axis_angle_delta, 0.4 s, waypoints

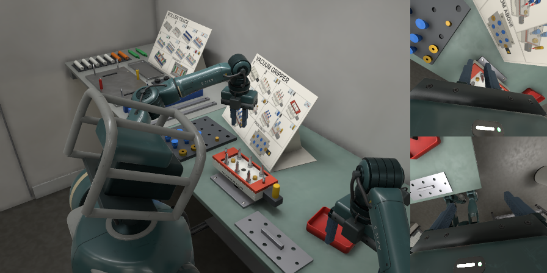R 375 -282 200, 0 0 -100, 0 -100 0, 110. L 566 316 158, 6 2 -100, 49 -87 2, 26. Base. Camera -160 -534 821, 48 69 -54, 82 -57 -1

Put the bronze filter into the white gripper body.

right position: 0.0 0.0 0.0
left position: 0.2 9.5 -2.2; rotation: -0.07 0.14 0.99 11.9
base: 0.0 0.0 0.0
